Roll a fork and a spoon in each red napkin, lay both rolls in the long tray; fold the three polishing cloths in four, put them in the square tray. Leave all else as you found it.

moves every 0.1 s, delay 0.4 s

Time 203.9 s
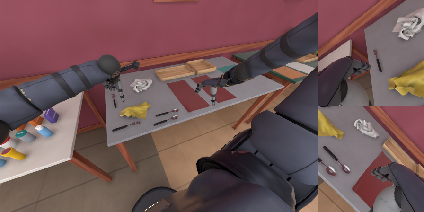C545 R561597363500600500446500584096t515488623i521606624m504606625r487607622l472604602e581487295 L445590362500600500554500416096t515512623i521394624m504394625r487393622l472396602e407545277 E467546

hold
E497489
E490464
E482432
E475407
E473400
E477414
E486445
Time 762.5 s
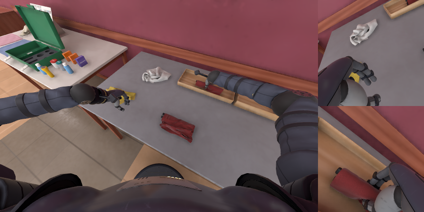C554 R587640397507599512551486585011t515531624i524555625m506557626r490543556l478542551e604570301 L451618335517598494468500405025t515473624i523433625m506433625r490460566l479461560e366557274 E500554

R502500503499500501500t500479501i500522500m500523500r500499505l501498507
R501498503t500486500i500516500m500514500l500499505
R501497503r500500502
R502497503i500503500r500500502
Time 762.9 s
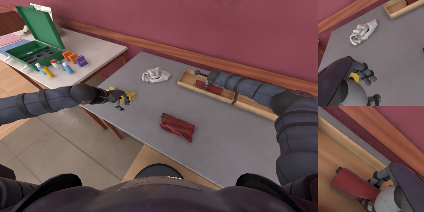C554 R587640398507599512551486585014t515531623i523559625m506560625r490542558l479541552e604570301 L451618335517598494468500405025t515473624i523433625m506433625r490460566l479461560e366557274 E500554

R502498503r500500502
Rr500500502
R500499500
Rr500499501
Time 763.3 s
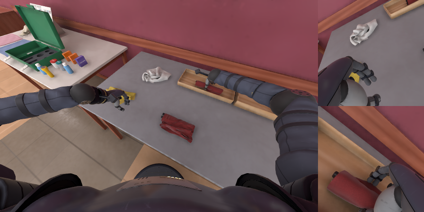C554 R588640399506599511551487585056t515511624i524582626m506583625r490541563l478539559e603570302 L451618335517598494468500405025t515473624i523433625m506433625r490460566l479461560e366557274 E500554

hold
hold
R500495500
R500490500
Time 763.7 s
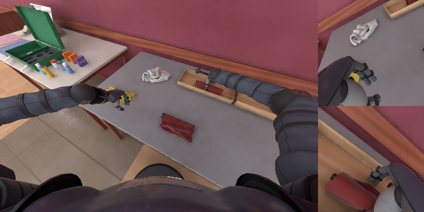C554 R588640400506599511551487585057t515510624i524583626m506583625r490541566l478539559e603569302 L451618335517598494468500405025t515473624i523433625m506433625r490460566l479461560e366557274 E500554

R500485500
R501482499
R502482498499499500500
R502482497
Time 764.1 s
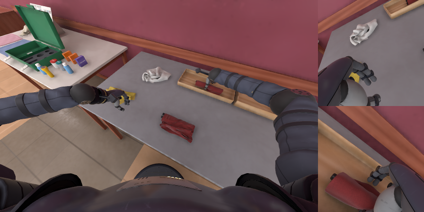C554 R588639400506599511551487585057t515510624i524583626m506583625r490540566l478539559e603569302 L451618335517598494468500405025t515473624i523433625m506433625r490460566l479461560e366557274 E500554

R504483495499499501500
R505484494e510488493
R505483494499499500500
R504484494499498500500
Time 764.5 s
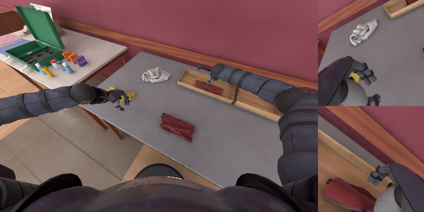C554 R589631399506599511550488586057t515510624i524583626m506583625r490540566l478539559e605566301 L451618335517598494468500405025t515473624i523433625m506433625r490460566l479461560e366557274 E500554

R503487495
R503492496
R501496499
hold
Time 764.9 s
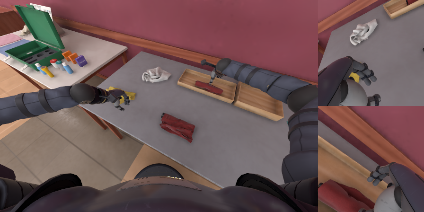C554 R591624397506599510549489586057t515511624i524583626m506583625r490540566l478539559e609561298 L451617335517598494468500405025t515473624i523433625m506433625r490460566l479461560e366557274 E500554

R500500500
hold
hold
hold
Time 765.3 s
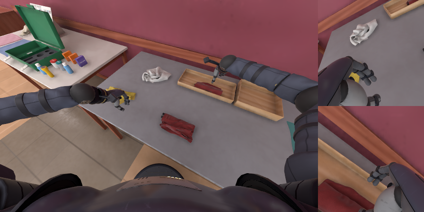C554 R592620395505599509548489587057t515511624i524583626m506583625r490540566l478539559e611560297 L451617335517598494468500405025t515473624i523433625m506433625r490460566l479461560e366557274 E500554

hold
R500501500
hold
hold
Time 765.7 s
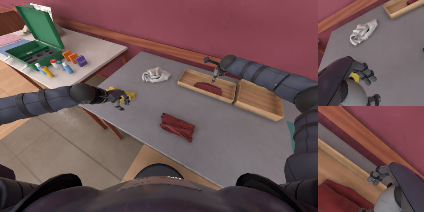C554 R592620395505599509548489587057t515511624i524583626m506583625r490540566l478539559e611560297 L451617335517598494468500405025t515473624i523433625m506433625r490460566l479461560e366557274 E500554

hold
R501500500500496499500t500492500i500508500m500508500
R502501501501491497500t500484500i500517500m500517500
R504502502502488496500t500479499i500521499m500522500
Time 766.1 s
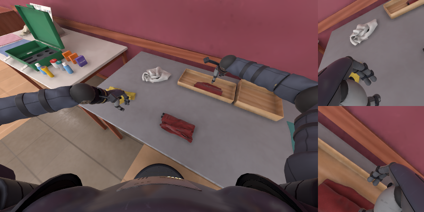C554 R592620395505599509548489587057t515511624i524583626m506583625r490540566l478539559e611560296 L451617335517598494468500405025t515473624i523433625m506433625r490460566l479461560e366557274 E500554

R504502502502485495500
R504502502502484495500
R504502502502484495500
R504503502502484495500
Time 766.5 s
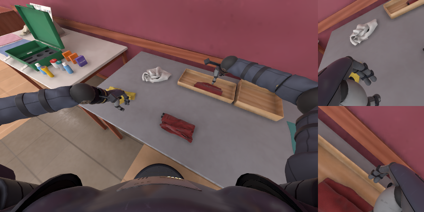C554 R593620396507599511540487591082t515499624i524596626m506595626r490540566l478539559e612560296 L451617335517598494468500405025t515473624i523433625m506433625r490460566l479461560e366557274 E500554

R504503502502485495500
R504503502502485495500e504496495
R504502502502484495500
R504502503502484495500
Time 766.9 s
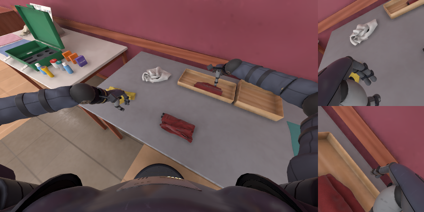C554 R594621397512598516515482597096t515488623i524605625m506607626r490540566l478539559e615560293 L451617335517598494468500405025t515473624i523433625m506433625r490460566l479461560e366557274 E500554

R504503502502484495500
R505502502502485496500
R505502502502485495500
R504504503502484494500
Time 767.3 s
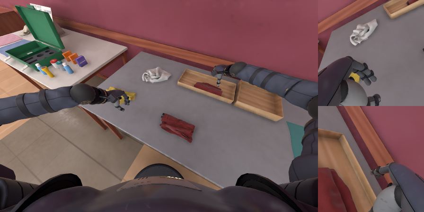C554 R596623398515596522490480597096t515488623i524605625m506607626r490540566l478539559e616560291 L451618335517598494468500405025t515473624i523433625m506433625r490460566l479461560e366557274 E500554

R504505503502484494500
R504506502501485493500
R504507502501485492500
R504508503501485492500
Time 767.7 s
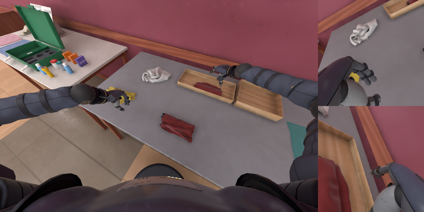C554 R598624399517594529465479591096t515488623i524605625m506607626r490540566l478539559e617559290 L451618335517598494468500405025t515473624i523433625m506433625r490460566l479461560e366557274 E500554

R504508503501485492500
R503508502501485493500
R504507502501485492500
R504507502501485492500
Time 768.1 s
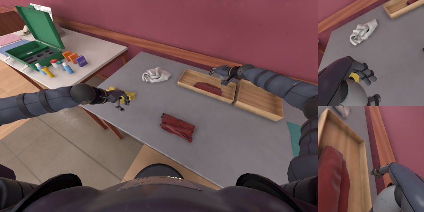C554 R600627401520592534443482580096t515488623i524605625m506607626r490540566l478539559e616562291 L451618335517598494468500405025t515473624i523433625m506433625r490460566l479461560e366557274 E500554

R503509502501485493500
R503513502501488494500
R503517502501491495500
R502516501501495497500
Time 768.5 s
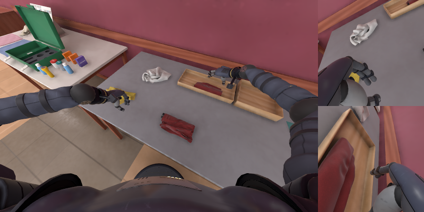C554 R602630402522589540425489565096t515488623i524605625m506607626r490540566l478539559e613569292 L451618335517598494468500405025t515473624i523433625m506433625r490460566l479461560e366557274 E500554

R500512500
R500506499
hold
hold
